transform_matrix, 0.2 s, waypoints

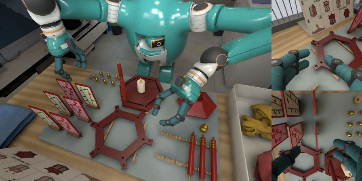R 552 -177 1019, 0 0 -100, -100 -1 0, 60, tips 0 -39 145, 12 38 147, -12 38 147. L 609 163 951, 66 -49 -56, -61 -79 -3, 27, tips 0 23 145, 12 -21 146, -12 -22 147. Base. Camera 848 190 1340, -62 -27 -74, -33 94 -7
right matrix: 0.005 -1.000 -0.004 0.552 -1.000 -0.005 -0.004 -0.177 0.004 0.004 -1.000 1.019; gripper: 0.060; thumb: 0.000 -0.039 0.145; index: 0.012 0.038 0.147; middle: -0.012 0.038 0.147
left matrix: 0.429 -0.612 0.664 0.609 -0.365 -0.790 -0.493 0.163 0.826 -0.032 -0.562 0.951; gripper: 0.027; thumb: 0.000 0.023 0.145; index: 0.012 -0.021 0.146; middle: -0.012 -0.022 0.147
base: 0.000 0.000 0.000

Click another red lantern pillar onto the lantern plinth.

right matrix: 0.005 -1.000 -0.003 0.552 -1.000 -0.005 -0.003 -0.177 0.003 0.003 -1.000 1.020
left matrix: 0.555 -0.537 0.635 0.612 -0.374 -0.843 -0.386 0.177 0.743 -0.023 -0.669 0.943; index: 0.012 -0.021 0.147
